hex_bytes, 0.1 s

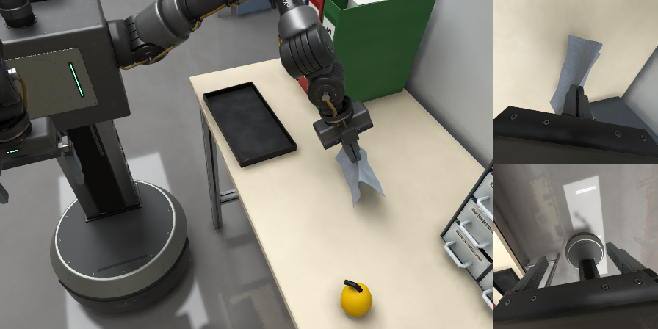R -342 519 414, 0 100 0, -94 0 -34, 110. L 244 661 614, 43 90 -9, 89 -40 23, 2. Camera 769, 0 75 66, 100 0 0

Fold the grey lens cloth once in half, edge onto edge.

8008008008008008000007FC80482176F7CE88DFFF
